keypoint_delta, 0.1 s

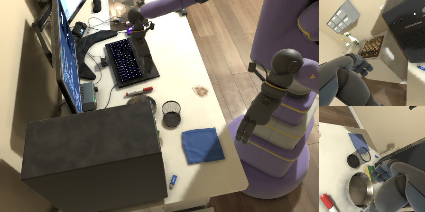R -134 900 862, -23 97 -11, 39 -1 -92, 83, tips 17 -11 104, 26 92 107, 7 92 107. L 211 703 412, 0 100 0, 57 0 82, 83, tips 17 11 104, 26 -92 107, 7 -92 107. Camera 1095, -6 82 57, 100 7 0

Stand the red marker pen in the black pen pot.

R500521500 L500520500500501500500501500
